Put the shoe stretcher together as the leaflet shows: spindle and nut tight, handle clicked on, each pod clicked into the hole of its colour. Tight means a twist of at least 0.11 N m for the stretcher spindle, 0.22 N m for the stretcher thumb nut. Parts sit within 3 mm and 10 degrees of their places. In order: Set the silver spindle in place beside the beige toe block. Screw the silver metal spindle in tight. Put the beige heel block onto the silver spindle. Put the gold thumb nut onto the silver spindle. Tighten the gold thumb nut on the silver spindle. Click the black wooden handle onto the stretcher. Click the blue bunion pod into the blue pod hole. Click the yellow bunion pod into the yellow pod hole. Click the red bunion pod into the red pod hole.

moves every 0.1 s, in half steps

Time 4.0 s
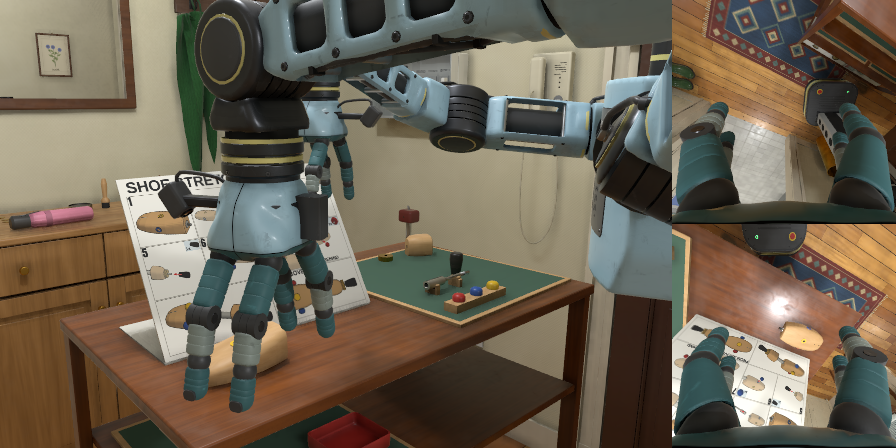C512 R496535452501600501460501408112t519434631i519566631m481566631r481434631e549512495 L486550355501600500540499592112t519566631i519434631m481434631r481566631e547487314

hold
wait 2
E499500
E485499
E457499
E422497
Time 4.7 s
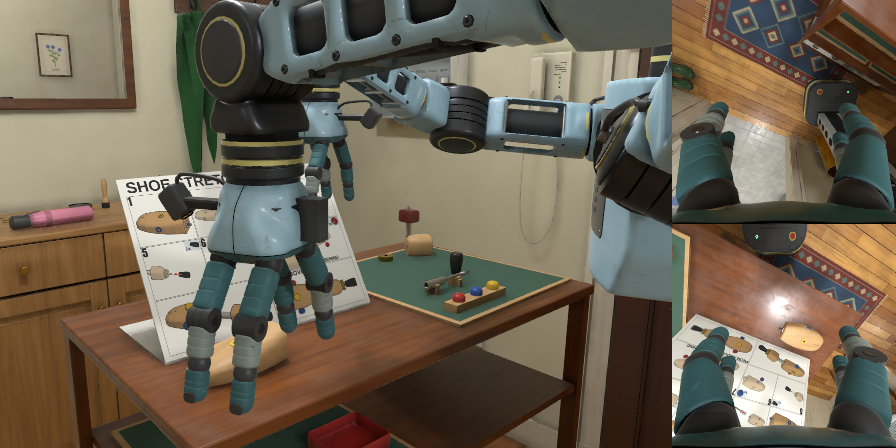C512 R496536452501600501460501408112t519434631i519566631m481566631r481434631e549512495 L486550355501600500540499592112t519566631i519434631m481434631r481566631e547488314

E390497
E370496
E366496
E378496
E406497
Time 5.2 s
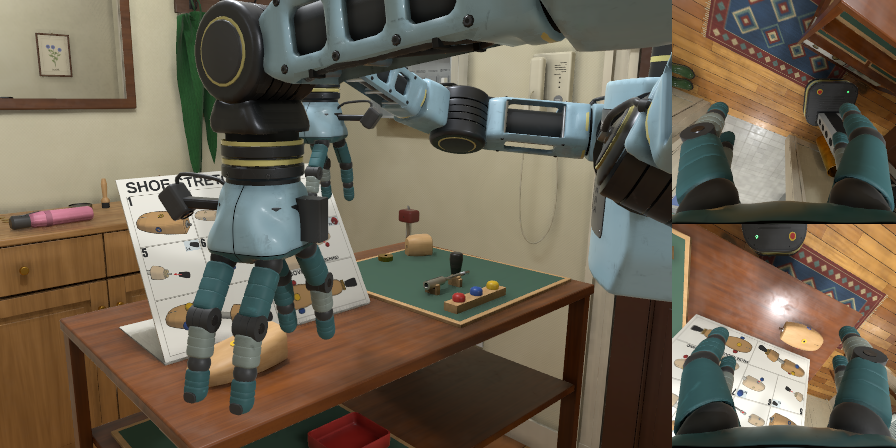C512 R496536452501600501460501408112t519434631i519566631m481566631r481434631e549512495 L486550355501600500540499592112t519566631i519434631m481434631r481566631e547488314

E442498
R494502499
hold
hold
hold
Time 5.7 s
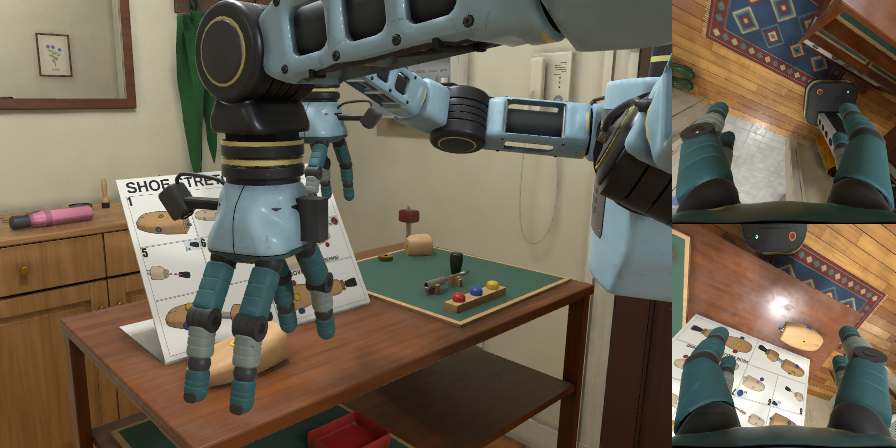C512 R495535452501600501460501408112t519434631i519566631m481566631r481434631e549512495 L486550355501600500540499592112t519566631i519434631m481434631r481566631e547488314

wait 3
R493504498499502501500
R487510495494506506500
R478518491490514512500
R466526485483522519500
R457532478474530525500e508532534
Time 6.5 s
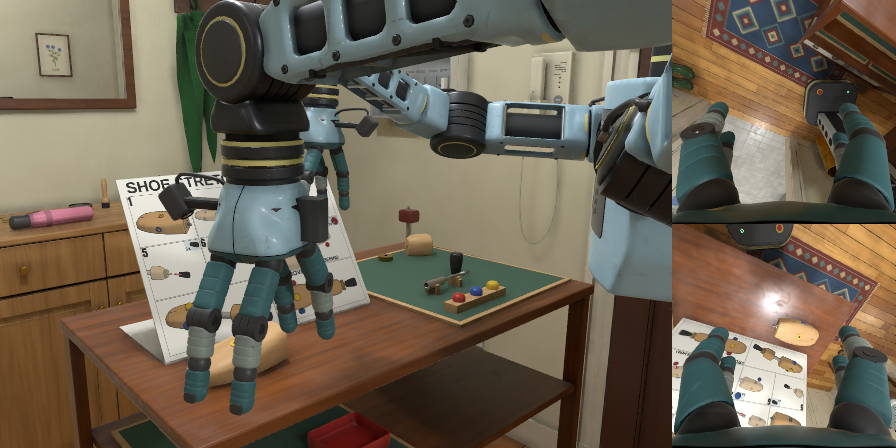C512 R492538450493600495453493412112t519434631i519566631m481566631r481434631e549515496 L486550355501600500540499592112t519566631i519434631m481434631r481566631e547488314

R450534471464536532500e512540544
R446534463453542534500e517542556
R444530456441548537500e524556560
R447522451430552537500e532564566
R453508451420552538500e539566570
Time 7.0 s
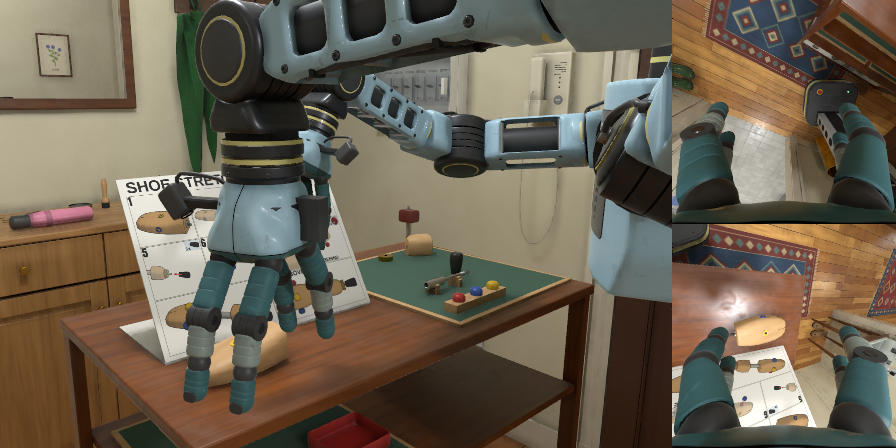C512 R481543442464588468435452441112t519434631i519566631m481566631r481434631e552524505 L486550355501600500540499592112t519566631i519434631m481434631r481566631e547488314

R460488458410550539500e549564578
R464458474404544544500e559560582
R467422501404536556500e566546586
R472382535415524573500e574528592
R487342568434510596500e580502598
